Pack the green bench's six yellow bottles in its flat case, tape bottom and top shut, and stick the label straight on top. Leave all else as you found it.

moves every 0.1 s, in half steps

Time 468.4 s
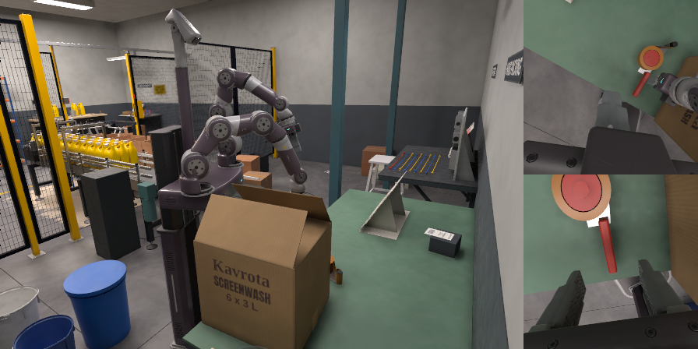C517 R535657556498600500445499417064e499541547 L541582602533594492475500403000e461496622

R517606494
R517600494
R511562495
R503522497
hold
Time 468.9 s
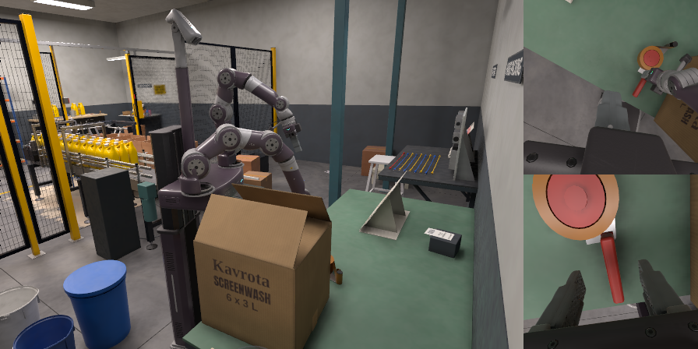C517 R539677555499600500445499417064e505559547 L541582602533594492475500403000e461496622

hold
hold
hold
R502500500
R502500501
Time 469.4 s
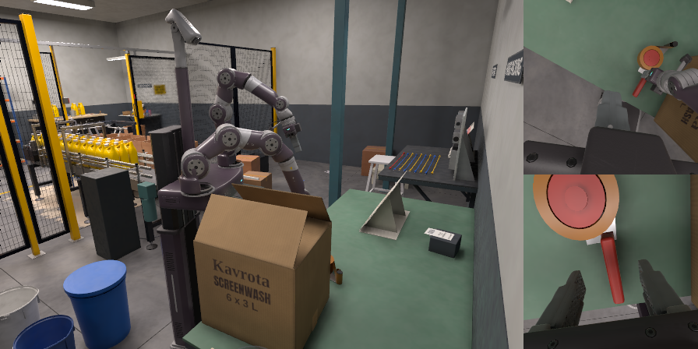C517 R539677555500600500445500417064e505559547 L541582602533594492475500403000e461496622

hold
hold
hold
R500534498
R501568498
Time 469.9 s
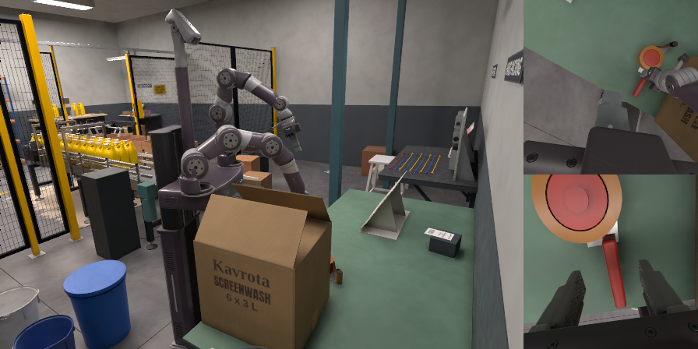C517 R539682555499600500445500417064e506561547 L541582602533594492475500403000e461496622

R500576498
R500564498
R498552500
R498546500
R498542500
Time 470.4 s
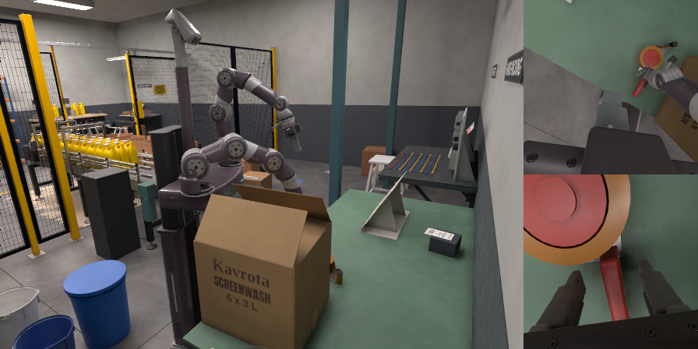C517 R539697555499600500445499417064e507577548 L541582602533594492475500403000e461496622

R500540498
R500524498
hold
hold
hold
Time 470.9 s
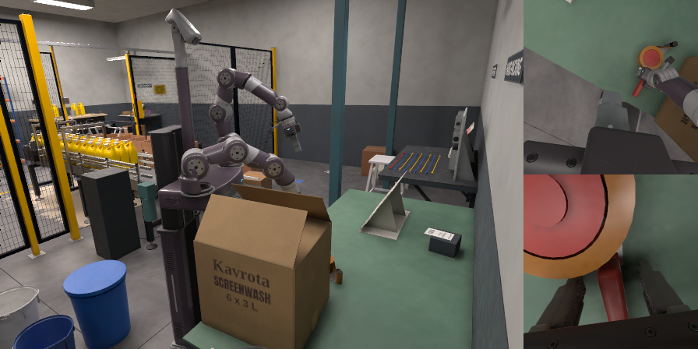C517 R540701555500600500445500417064e507583547 L541582602533594492475500403000e461496622

hold
R498498500500500500460
R498498500500500500460
R498500499500500500460
R498500499500500500465
hold
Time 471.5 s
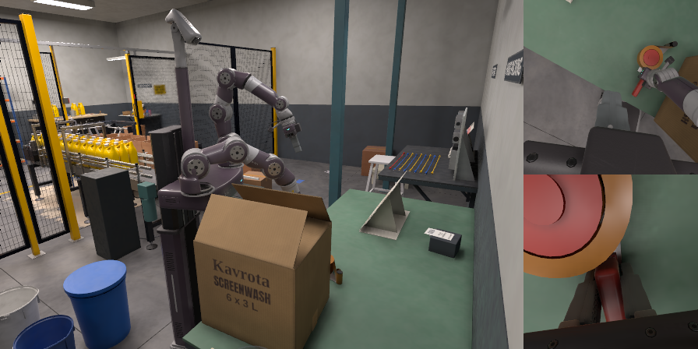C517 R540701555500600500444500417027e507583548 L541582602533594492475500403000e461496622

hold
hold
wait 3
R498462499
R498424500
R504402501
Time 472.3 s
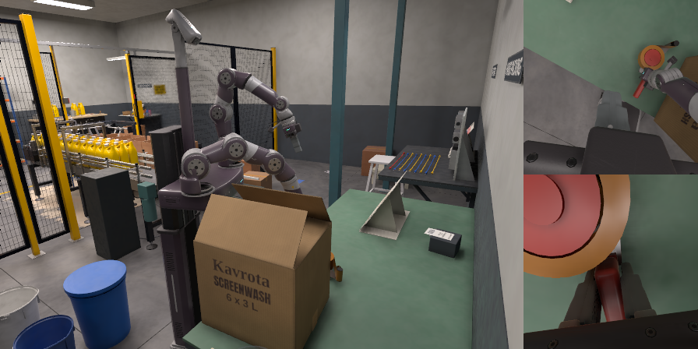C517 R539695555499600500444500417026e507575547 L541582602533594492475500403000e461496622

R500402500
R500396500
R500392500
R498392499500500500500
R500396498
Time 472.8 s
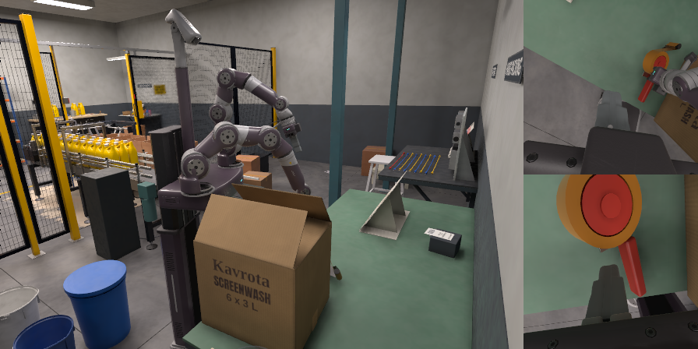C517 R539668555501600500444500417000e503551547 L541582602533594492475500403000e461496622

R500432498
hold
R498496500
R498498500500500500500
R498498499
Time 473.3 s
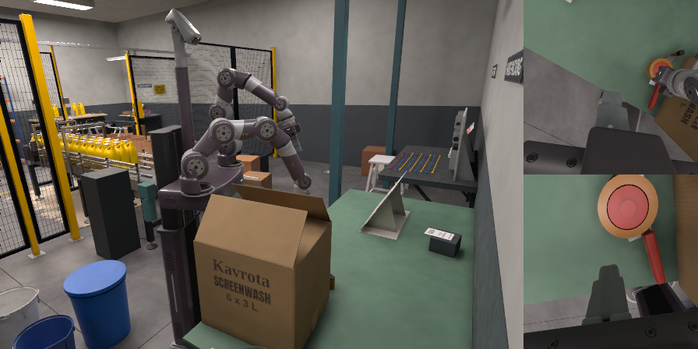C517 R540660555500600500444500417000e501545546 L541582602533594492475500403000e462496622

R498500499500500500540
R487516491500496500540
R473542482500490500540
R465558476500488500540
R463562474500486500531
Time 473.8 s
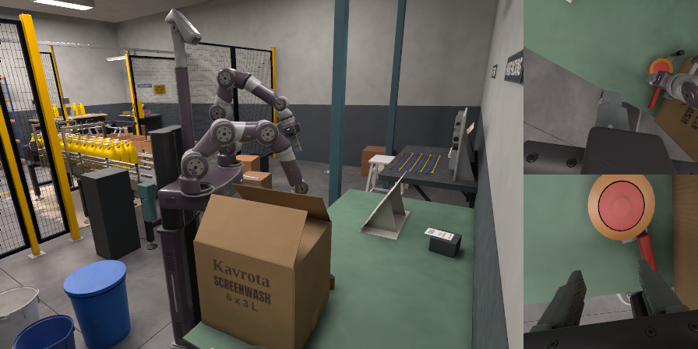C517 R535668552500600500449500414078e502549545 L541582602533594492475500403000e462496622

R462562472500486500500
R462562472500486500500
R469560477501488498500
R474558480500492498500
R480556486500494500500
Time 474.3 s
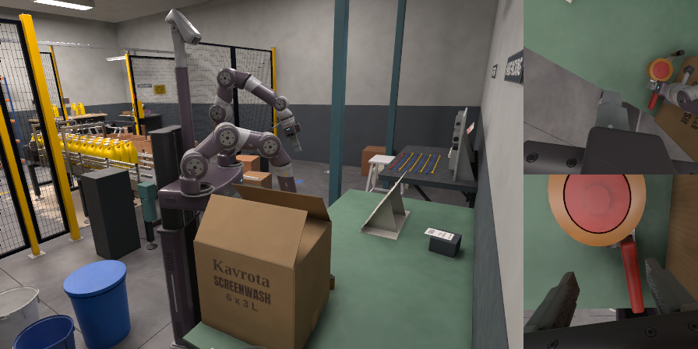C517 R527684545500600500459500409080e504561542 L541582602533594492475500403000e461496622

R488552493
R495548495
R497544497
R497542497
R498540499
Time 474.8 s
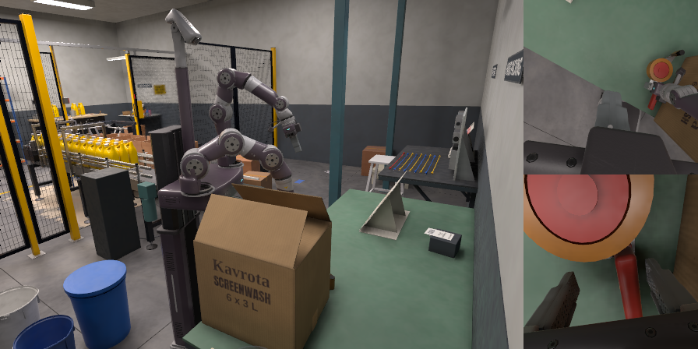C517 R526697544499600500460500408080e506573541 L541582602533594492475500403000e461496622

R500528500
R500512500
hold
hold
hold
R498498500500500498460
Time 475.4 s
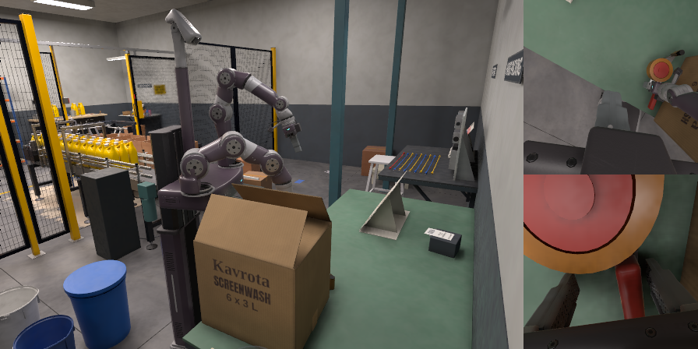C517 R526701544500600500460500408080e506577541 L541582602533594492475500403000e461496622

R498498500500500500460
R498498500500500500460
R500498498500500500460
R498498499500500500461
hold
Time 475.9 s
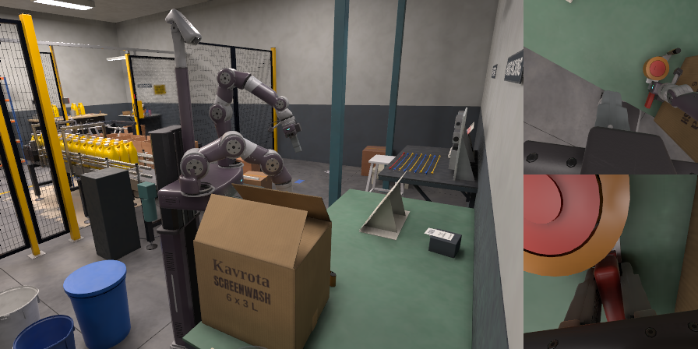C517 R526701544500600500460500408026e506577541 L541582602533594492475500403000e461496622

hold
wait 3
R501470506
R505440513
R512410522
R511394528
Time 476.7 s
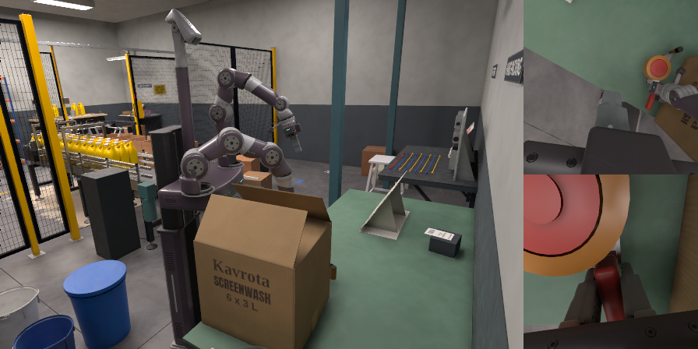C517 R527691546499600500460500408026e505567543 L541582602533594492475500403000e461496622

R514388530
R512388530
R512390530
R514388530
R510386524
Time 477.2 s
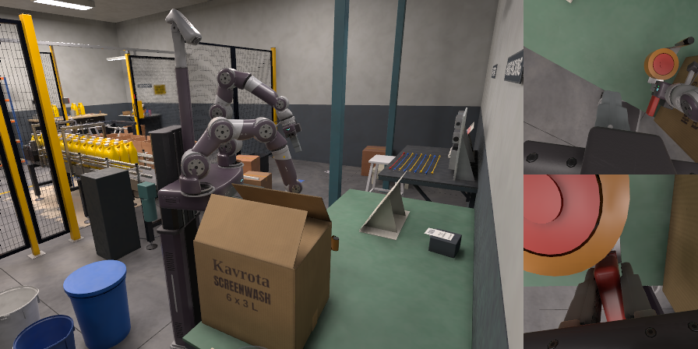C517 R530663554499600500460500408026e499543547 L541582602533594492475500403000e461496622

R508384515
R504384507
R501390504
R498428500
hold
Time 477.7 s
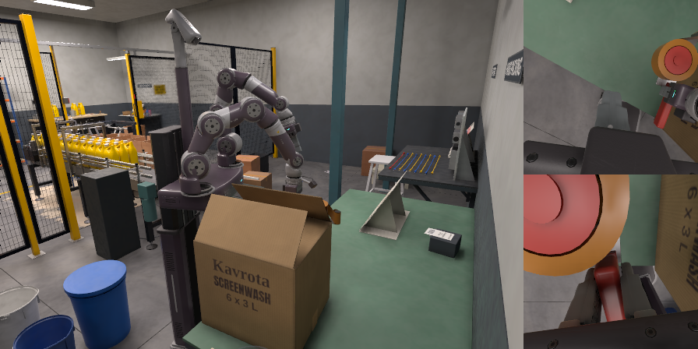C517 R531637556499600500460500408026e489525545 L541582602533594492475500403000e461496622

hold
R502496500
R502494500499500496500
R511494501499502490500
R538492505502502477500
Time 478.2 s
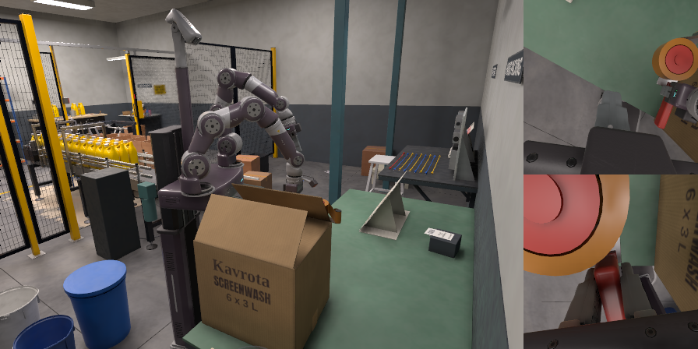C517 R532637556501600500460500408026e489525545 L541582602533594492475500403000e461496622

R576486508509504461500
R614474510512504443500
R638454515516504432500e506498492 Le502502500
R645430519520504425500e506494492
R637410521522504424500e502496493
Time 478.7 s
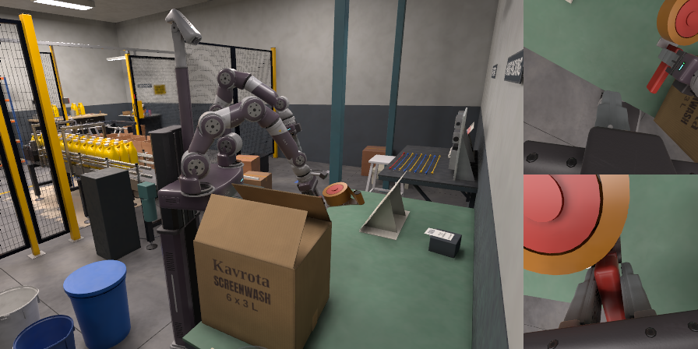C517 R562629560547588511464530412026e490525544 L541582602533594492475500403000e461496622

R614402519524502430500e502500491
R586406513520500441500e502500491
R554426511516500457500e501500496
R528456505508500475500e501502498
R509482502e502502500
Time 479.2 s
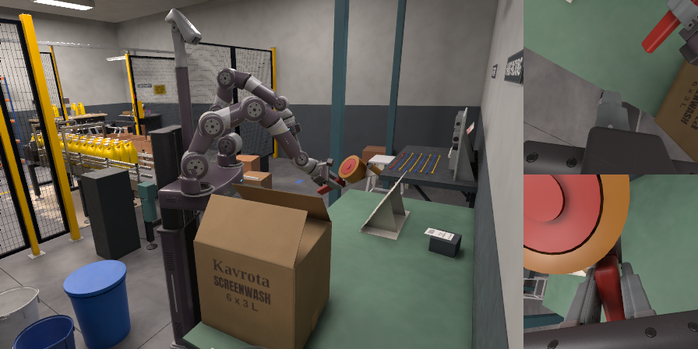C517 R582610563579557521482555418026e490525542 L541582602533594492475500403000e461496622

Re502502500
hold
hold
R498460499507498488500
R498428500515498480500
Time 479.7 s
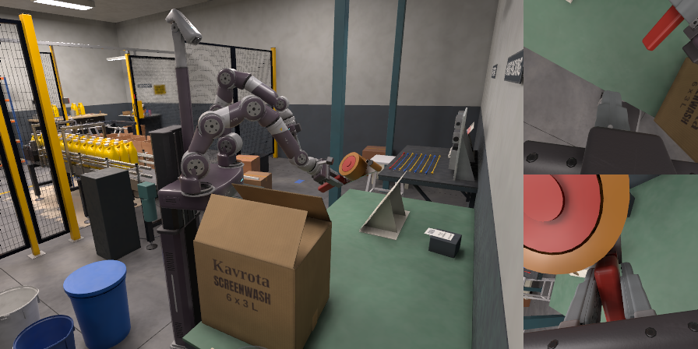C517 R583605563582552524486559420026e489524542 L541582602533594492475500403000e461496622

R497424497523496476500
R494438493527494475500
R489446488529492476500
R485446483530490478500
R483448482530486480500
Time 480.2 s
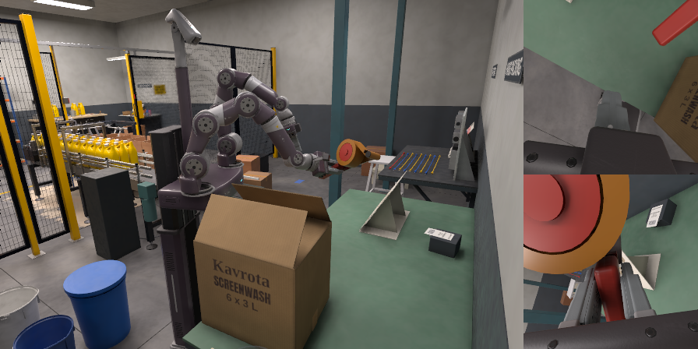C517 R580590561588527538504577437026e486520536 L541582602533594492475500403000e461496622

R481446482531482482500
R477448481530480486500
R477448481531478490500
R477448483529474493500
R477448483528472497500
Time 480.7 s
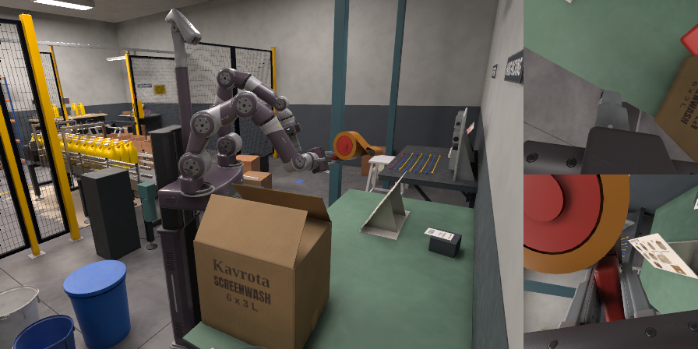C517 R575577556580506560522590462026e485520527 L541582602533594492475500403000e461496622

R477450483525472500500
R475452484523470502500
R476452486520470505500
R476456486519470510500
R474460486517470512500
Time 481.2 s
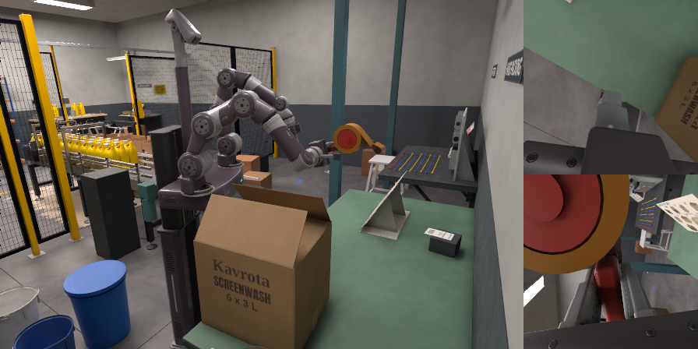C517 R569566552561497579521597487026e485519519 L541582602533594492475500403000e461496622

R474466486514470515500
R476474486513470517500
R476486486511470518500
R476492486509472520500
R476496486507472521500
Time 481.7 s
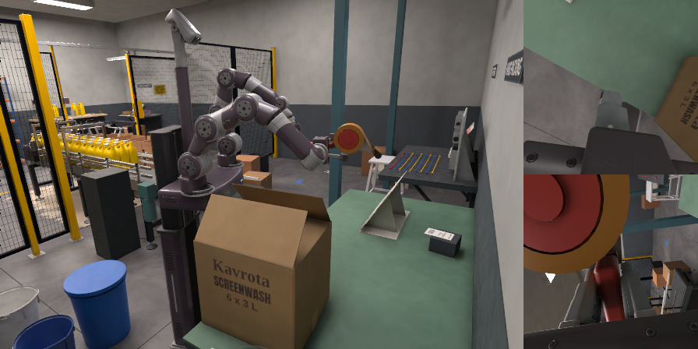C517 R563562549538498593504600501026e488521513 L541582601533594492475500403000e461496622

R476498487504474524500
R479498489503476522500
R486496493501486512500
hold
R496496501500500498500
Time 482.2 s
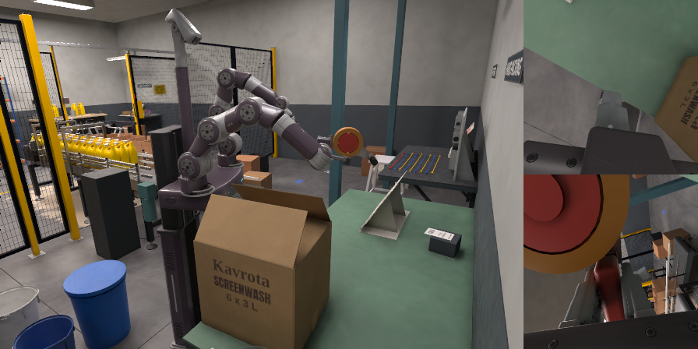C517 R560562546525501597489599502026e491524510 L541582601533594492475500403000e461496622

hold
B500499499
B501492491
B502478478
R496496491501500498500 B503462463
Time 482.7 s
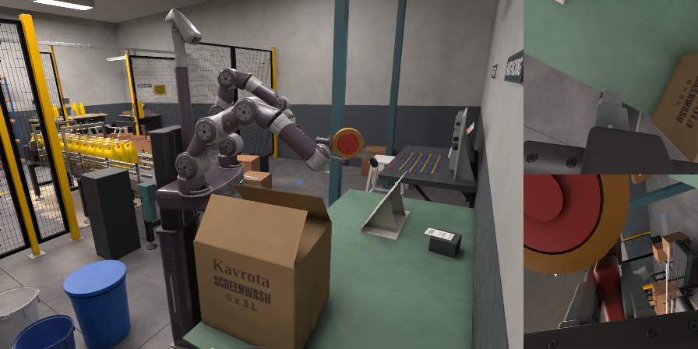C517 R558562538529502596489599502026e488524505 L541582593532594490471499404000e462496617

B504450451
B504444444
R495498493 B504443443
B503449448
B503460459
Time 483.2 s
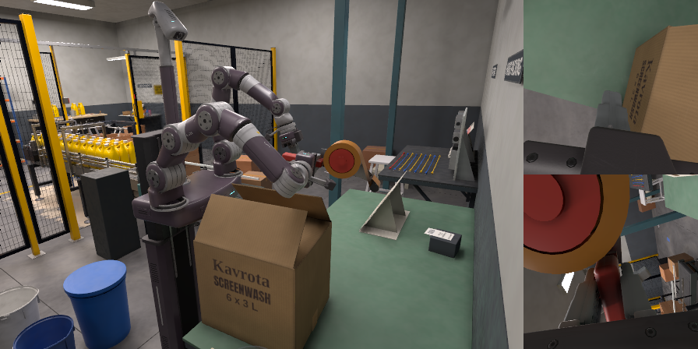C517 R540563483547500589490599505026e467524469 L534582542530594485453501412000e462496584

R500494518 B502475474
hold
hold
hold
hold
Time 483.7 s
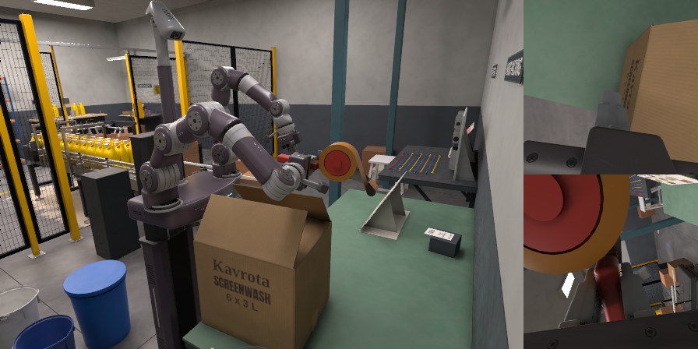C517 R537562480549501587490599505026e461524461 L533582537529594483451500413000e461496576

hold
hold
hold
hold
hold
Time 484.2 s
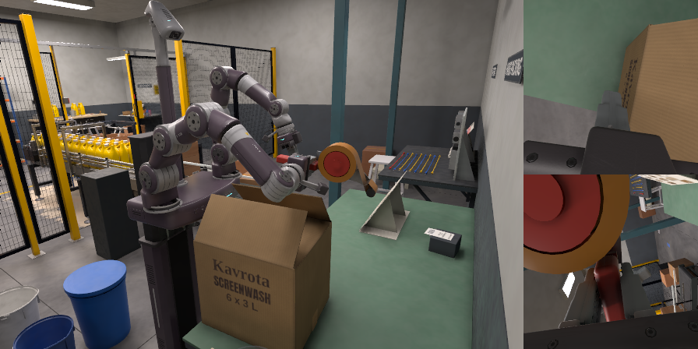C517 R537562478549500587490599505026e461525461 L533582536529594484451500413000e461496576

hold
R498502501499502498500 L472496466494500506540
R497506499e500504500 L447494429490500510540e502488495
R496508500499504498500 L430492416488502511540
R497508499498504497500 L426492420487502514540
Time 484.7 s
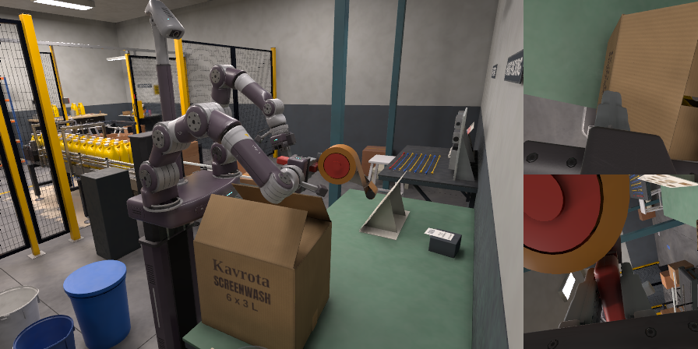C517 R537564478551501586490599505026e461525461 L523581523524595478451492413000e461494576

R498510501 L420492428488502516540
R498508501499504498500 L415492431487502518540
R498508501499504498500 L412492437489504518540
R498506501498504497500 L406492443490504519540
R497508502 L402492447493502520516
